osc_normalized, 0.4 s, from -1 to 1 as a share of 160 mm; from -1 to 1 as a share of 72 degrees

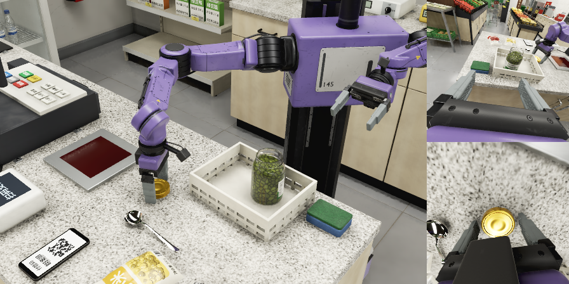R 440 -595 12, 0 0 -100, -95 30 0, 88. L 398 -77 182, 62 -68 -39, -74 -67 0, 94. Camera 1414 -503 815, -82 5 -56, 7 100 -1

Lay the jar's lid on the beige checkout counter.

[0.042, 0.010, 0.144, 0.001, 0.002, -0.011, -0.88, 0.000, 0.000, 0.000, 0.000, 0.000, 0.000, -1.00]
